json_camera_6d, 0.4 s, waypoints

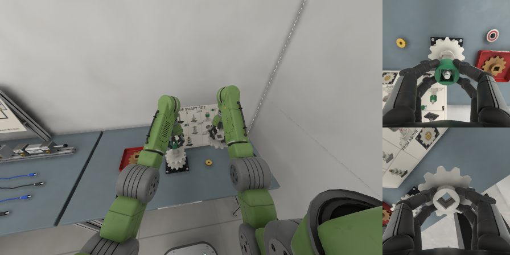R 155 53 702, 1 73 68, 86 34 -37, 33, tips 19 -24 145, 18 25 145, -18 24 146, -18 -24 145. L -94 91 708, 0 74 68, -99 11 -12, 23, tips 20 19 145, 18 -20 145, -18 -20 145, -18 23 146. Base. Camera 760, 0 -73 -68
{"right": {"position": [0.155, 0.053, 0.702], "rotation": [0.507, -0.588, 0.631, 0.862, 0.341, -0.375], "gripper": 0.033, "thumb": [0.019, -0.024, 0.145], "index": [0.018, 0.025, 0.145], "middle": [-0.018, 0.024, 0.146], "ring": [-0.018, -0.024, 0.145]}, "left": {"position": [-0.094, 0.091, 0.708], "rotation": [0.165, 0.668, -0.725, -0.986, 0.112, -0.122], "gripper": 0.023, "thumb": [0.020, 0.019, 0.145], "index": [0.018, -0.020, 0.145], "middle": [-0.018, -0.020, 0.145], "ring": [-0.018, 0.023, 0.146]}, "base": [0.000, 0.000, 0.000]}

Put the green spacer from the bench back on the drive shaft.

{"right": {"position": [0.155, 0.053, 0.701], "rotation": [0.507, -0.588, 0.631, 0.862, 0.341, -0.375], "gripper": 0.019, "thumb": [0.018, 0.004, 0.133], "index": [0.019, -0.015, 0.124], "middle": [-0.017, -0.014, 0.127], "ring": [-0.017, 0.013, 0.127]}, "left": {"position": [-0.093, 0.094, 0.710], "rotation": [0.165, 0.668, -0.725, -0.986, 0.112, -0.121], "gripper": 0.008, "thumb": [0.017, 0.003, 0.139], "index": [0.021, 0.006, 0.134], "middle": [-0.015, 0.006, 0.134], "ring": [-0.015, -0.007, 0.133]}, "base": [0.000, 0.000, 0.000]}
